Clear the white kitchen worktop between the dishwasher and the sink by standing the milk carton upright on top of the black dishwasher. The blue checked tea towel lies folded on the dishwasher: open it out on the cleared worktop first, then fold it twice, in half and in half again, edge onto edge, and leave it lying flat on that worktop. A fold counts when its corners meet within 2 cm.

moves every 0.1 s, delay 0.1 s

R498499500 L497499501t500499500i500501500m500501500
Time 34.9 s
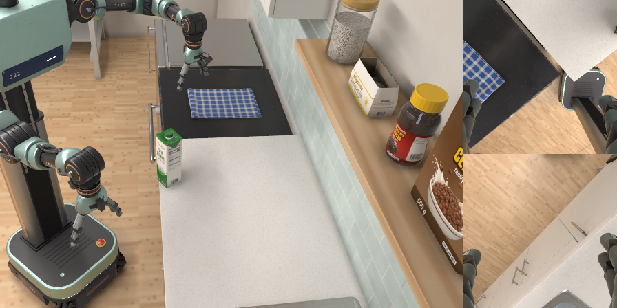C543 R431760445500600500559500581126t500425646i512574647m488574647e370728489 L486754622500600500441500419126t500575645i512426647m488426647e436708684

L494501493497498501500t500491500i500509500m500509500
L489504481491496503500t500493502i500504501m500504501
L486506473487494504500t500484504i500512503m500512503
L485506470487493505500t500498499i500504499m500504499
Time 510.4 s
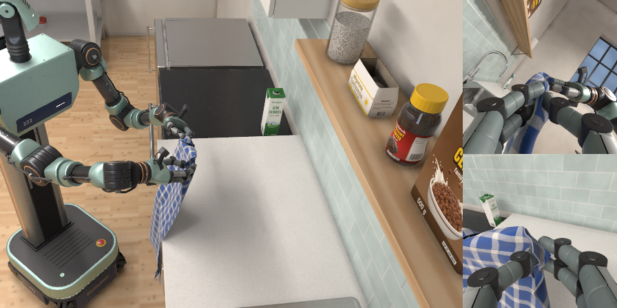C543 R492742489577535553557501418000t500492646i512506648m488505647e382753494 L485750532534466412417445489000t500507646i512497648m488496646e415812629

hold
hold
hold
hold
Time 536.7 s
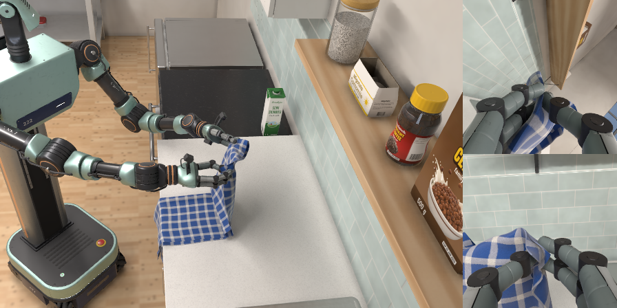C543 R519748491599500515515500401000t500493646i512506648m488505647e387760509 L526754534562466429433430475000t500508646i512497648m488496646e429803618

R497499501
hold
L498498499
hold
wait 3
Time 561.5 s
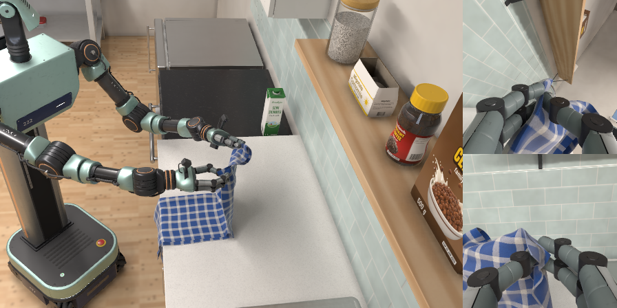C543 R517752491598500519519500402000t500493646i512506648m488505647e386762508 L530758534561466429426445462000t500507646i512497648m488496646e430802617

R493504499500497499500 L488503499
R493503498500497499500 L489503500
R494502499500497500500 L492501500
R496500499 L494501500
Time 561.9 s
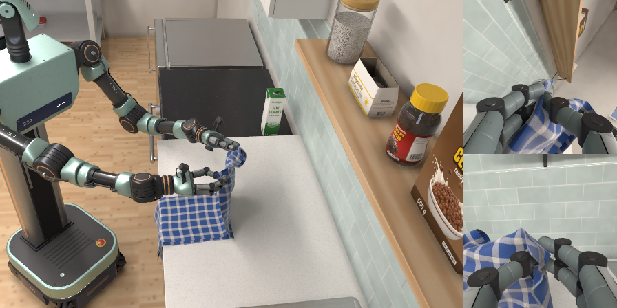C543 R516754490597500524524500403000t500493646i512506648m488505647e385763506 L526760533561466429426445462000t500507646i512497648m488496646e427805618

R497500500
hold
hold
hold
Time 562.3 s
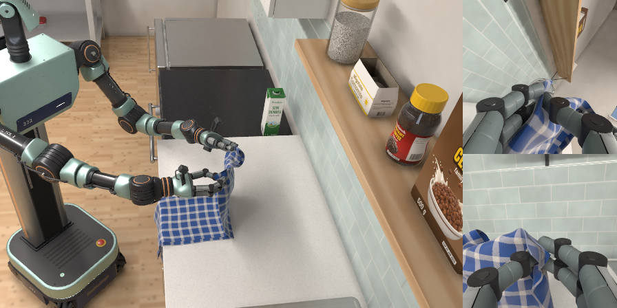C543 R515755490597500525525500403000t500493646i512506648m488505647e385762505 L525761533561466429426445462000t500507646i512497648m488496646e426805618

hold
hold
R497498501
hold
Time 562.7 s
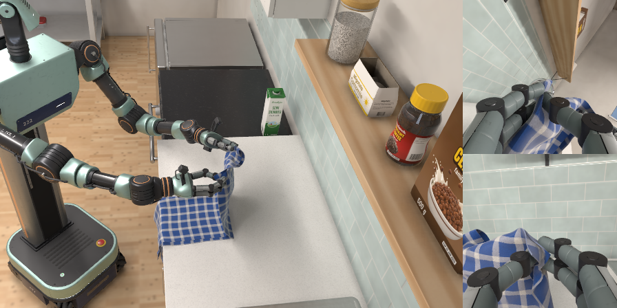C543 R515755490597500525525500403000t500493646i512506648m488505647e385762505 L525761533561466429425445462000t500507646i512497648m488496646e426805618

hold
R496499500 L496498500
R495499500500499500500 L494499500500501500500
R493499499500498500500 L491499499500502500500
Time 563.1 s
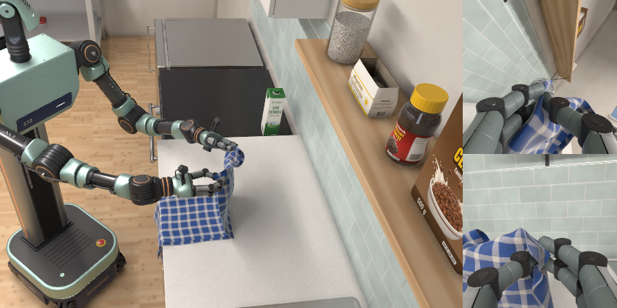C543 R515755490597500525525500403000t500493646i512506648m488505647e385763506 L524761533561466428425445462000t500507646i512497648m488496646e426805618

R492500498500497500500 L488499499500503500500
R491501498500497500500 L485500499500503500500
R490500498500497500500 L484501499500503500500
R489501498500497500500 L484501499500504500500
